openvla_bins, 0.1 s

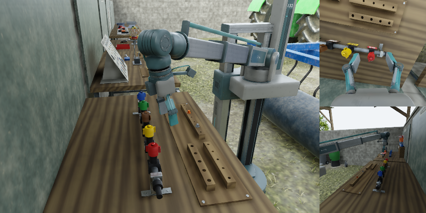R 27 30 700, 17 87 46, 36 38 -85, 70. Camera 568, -1 -91 -41

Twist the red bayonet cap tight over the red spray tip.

128 128 128 128 128 128 186
